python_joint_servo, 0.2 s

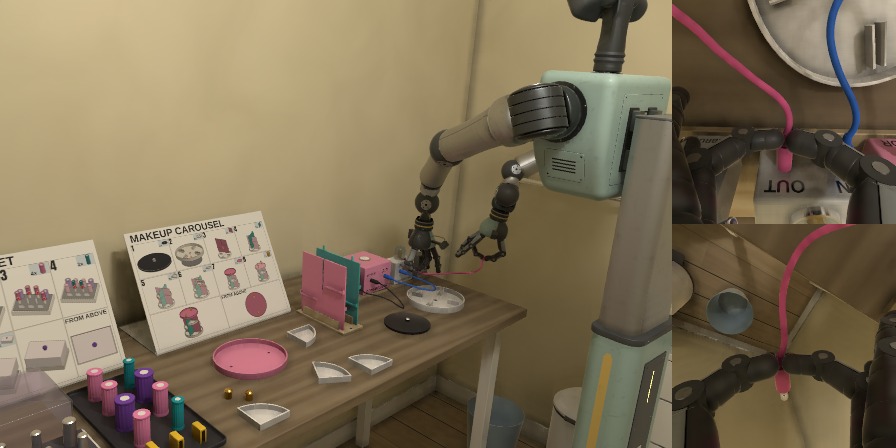R joints 69 51 -105 103 -49 -24 96, 483 -236 867, 18 10 -98, 76 62 21, 1, tips 0 -13 129, 23 84 143, 0 6 130, -23 77 145. L joints 70 -13 -117 34 -61 5 55, 583 -30 832, 3 2 -100, -3 100 2, 0, tips 0 10 129, 23 -80 144, 0 -8 131, -23 -80 144. Torso joints 884. Base. Camera -628 1398 1492, 72 -64 -27, -65 -76 6
right.servo_j([1.204, 0.887, -1.834, 1.802, -0.857, -0.414, 1.669])
right.gripper.move(0.001)
right.move_thumb(0.000, -0.013, 0.129)
right.move_index(0.023, 0.084, 0.143)
right.move_middle(0.000, 0.006, 0.130)
right.move_ring(-0.023, 0.077, 0.145)
left.servo_j([1.227, -0.225, -2.042, 0.592, -1.066, 0.079, 0.962])
left.gripper.move(0.000)
left.move_thumb(0.000, 0.010, 0.129)
left.move_index(0.023, -0.080, 0.144)
left.move_middle(0.000, -0.008, 0.131)
left.move_ring(-0.023, -0.080, 0.144)
torso.move(0.884)
base.move(0.000, 0.000, 0.000)

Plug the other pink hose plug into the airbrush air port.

right.servo_j([1.204, 0.888, -1.834, 1.803, -0.857, -0.414, 1.669])
right.gripper.move(0.000)
right.move_thumb(0.000, -0.007, 0.126)
right.move_index(0.023, 0.089, 0.140)
right.move_middle(0.000, -0.001, 0.126)
left.servo_j([1.231, -0.210, -2.031, 0.632, -1.070, 0.063, 0.975])
left.gripper.move(0.018)
left.move_thumb(0.000, 0.020, 0.129)
left.move_index(0.023, -0.098, 0.133)
left.move_middle(0.000, -0.019, 0.131)
left.move_ring(-0.023, -0.098, 0.133)
